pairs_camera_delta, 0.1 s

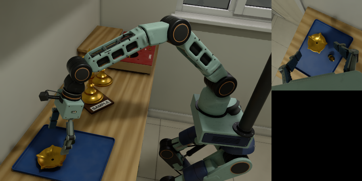R -278 174 828, -36 85 37, -54 -52 67, 128. Base. Camera 739, 9 -82 -57

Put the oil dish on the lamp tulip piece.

position x=-21 y=+33 z=+10 rotation rx=-0.5 ry=-0.3 rz=+0.4 grip=-3 | base forward=+0 left=+0 turn_left=+0.0
